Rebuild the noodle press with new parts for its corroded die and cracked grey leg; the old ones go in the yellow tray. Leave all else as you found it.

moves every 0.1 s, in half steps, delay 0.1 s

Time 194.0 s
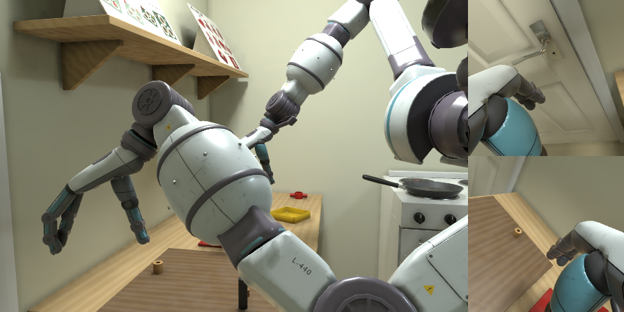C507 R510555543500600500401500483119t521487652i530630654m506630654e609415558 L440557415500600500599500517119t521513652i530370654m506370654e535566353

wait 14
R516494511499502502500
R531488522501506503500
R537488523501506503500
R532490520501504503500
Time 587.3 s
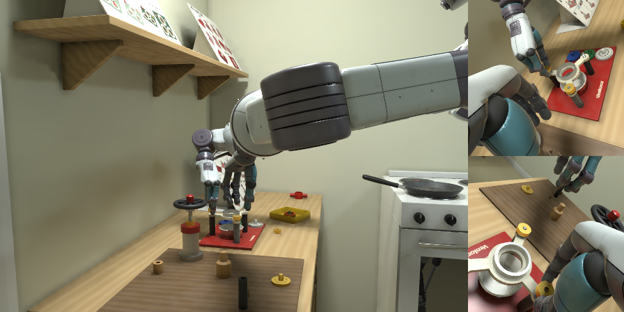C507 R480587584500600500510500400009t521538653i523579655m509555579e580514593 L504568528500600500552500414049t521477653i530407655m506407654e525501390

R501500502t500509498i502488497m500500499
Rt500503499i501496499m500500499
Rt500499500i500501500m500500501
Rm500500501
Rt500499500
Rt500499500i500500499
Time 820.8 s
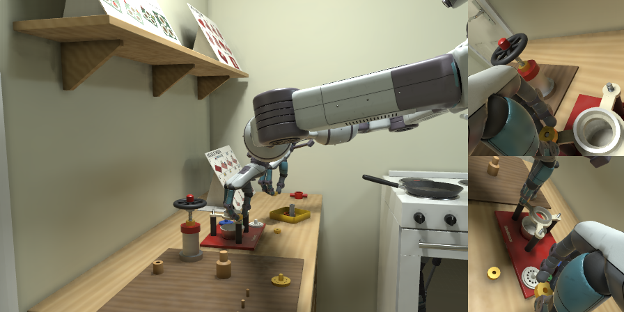C507 R539580621500600500414500449017t521539653i533577654m508575654e671510645 L504587562500600499583500556020t522463653i534423655m509422655e525506467

L500500500500564500500t501487496i499508497m499506497e477470447
L501500497500578500500i499508498m499507498e474462432
L499498498502586499500e475462421
L499498498501588497500m500506498e480468416
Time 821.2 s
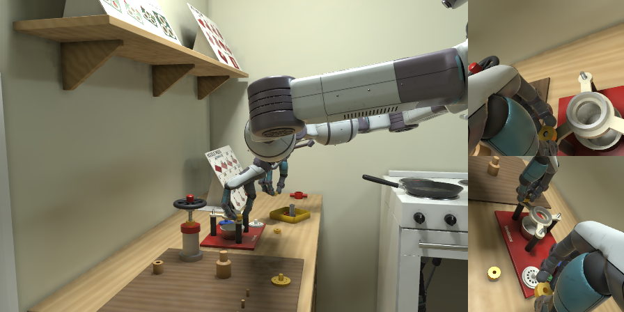C507 R539580621500600500414500449017t521539653i533577654m508575654e671510645 L504587562499600499599501514018t522461652i534424655m508423654e522501458

L501500497501588497500e482472417
L501500497504586498500e486474420
L501500497504586498500e491474426
L501498497503586496500e493472438
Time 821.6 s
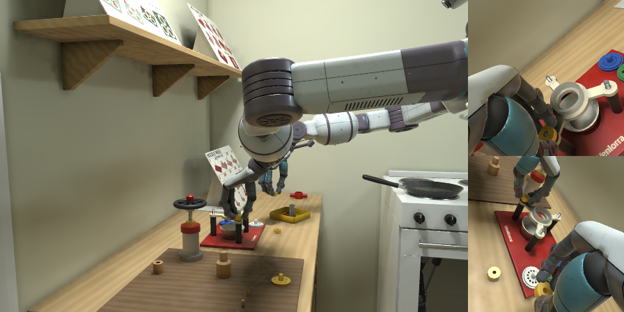C507 R539580621500600500414500449017t521539653i533577654m508575654e671510645 L504587562499600498588500452017t522462652i534424655m509423654e518494443

L501500497503584496500e495466455
L501502497503580496500e496450479
L502500499501566497500e498440501
L500500500501550497500
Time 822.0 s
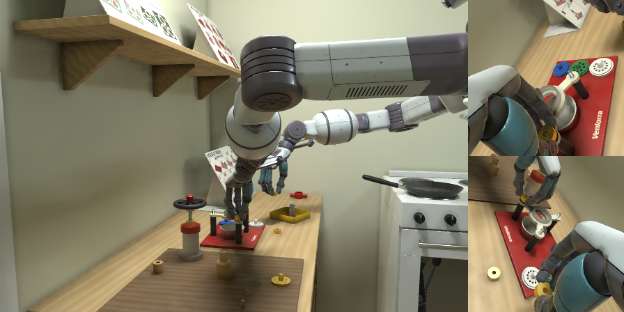C507 R539580621500600500414500449017t521539653i533577654m508575654e671510645 L504587562499600499540500408017t521461652i534424655m509423654e517482435

L500500500500542496500
L499498498501540497500
L500500500501540497500
L500500500499542498500e500568478
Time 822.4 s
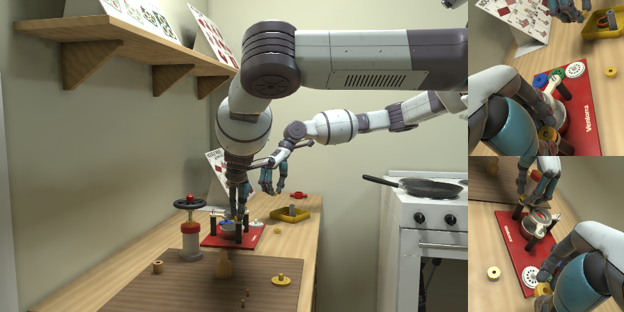C507 R539580621500600500414500449017t521539653i533577654m508575654e671510645 L503587562500600499511499401017t521461652i534425655m508423654e517480436

L500500500500544500500e504598473
L500500500500544500500e508600480
L500498500500550500500e514602497
L500500500499562498500e520610517
